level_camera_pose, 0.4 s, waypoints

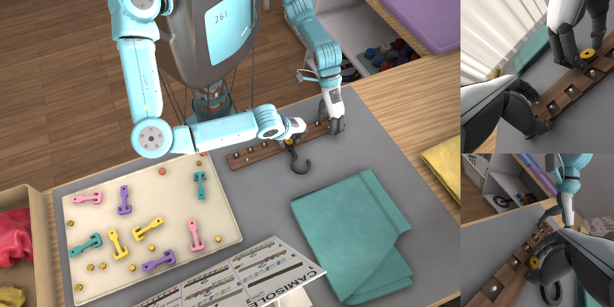R 145 851 520, 0 100 -1, 88 1 47, 34, tips 15 23 124, 23 72 126, 7 72 125. L 274 864 591, 0 100 0, -38 0 93, 50, tips 15 -14 124, 20 -79 125, 5 -79 126. Base. Camera 880, -4 87 49, 100 5 0
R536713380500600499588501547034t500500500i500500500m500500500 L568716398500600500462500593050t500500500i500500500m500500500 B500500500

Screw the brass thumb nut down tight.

R537713380500600500525500597034 L568716398500600500462500593035t503465491i500524495m500512498
